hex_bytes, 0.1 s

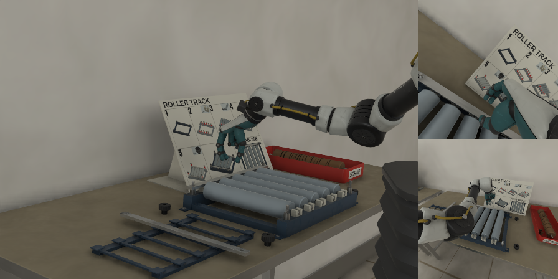R 85 412 1839, -1 100 -2, -79 0 62, 33, tips 15 23 124, 24 71 126, 6 71 125, -10 40 66, -21 39 59. Base. Camera 532, 1 19 98, 100 -5 0

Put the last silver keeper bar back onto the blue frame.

8677D98047FC7E778E9DD8047DD8008008297F480A825801800800800800800800800800800
